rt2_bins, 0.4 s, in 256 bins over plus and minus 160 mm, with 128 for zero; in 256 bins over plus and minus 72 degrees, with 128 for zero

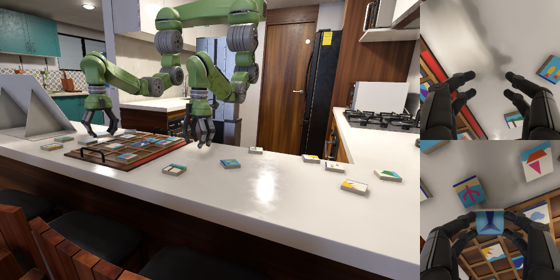R 522 -214 1012, -1 0 -100, -93 36 1, 47, tips 18 -32 146, 18 31 146, -18 32 146, -18 -32 146. L 444 175 1012, 0 -2 -100, 39 92 -1, 53, tips 18 35 146, 18 -34 146, -18 -34 146, -18 35 147. Base. Camera 1122 546 1225, -87 -42 -26, -44 90 2

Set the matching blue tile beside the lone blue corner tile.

0 156 175 129 128 128 84 189 128 128 128 128 128 128 128 128 128 128 128 128 114 215 128 128 128 108 148 128 128 128 128 128 128 128 128 128 128 128 128 128 128 128
